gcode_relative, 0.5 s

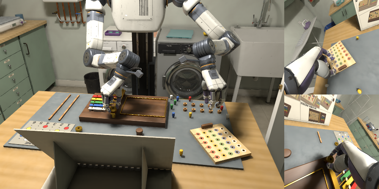R 545 -60 936, 0 0 -100, 67 -74 -1, 12, tips 13 28 125, 16 66 126, 7 44 71, -10 41 63, -21 41 57. L 561 341 988, -1 0 -100, -91 -41 1, 12, tips 11 -26 124, 21 -72 125, 6 -34 78, -12 -67 121, -18 -33 68. Base. Camera 1418 181 1490, -87 -11 -48, -12 99 -2

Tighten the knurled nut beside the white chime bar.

T1 G91 G1 X0.0 Y0.0 Z0.0 A0.0 B0.0 C0.0 S18.2
T1 M100 (thumb) -12.8 -13.1 2.1
T1 M100 (index) 7.7 13.2 2.1
T2 G91 G1 X0.0 Y0.0 Z0.0 A0.0 B0.0 C0.0 S11.6
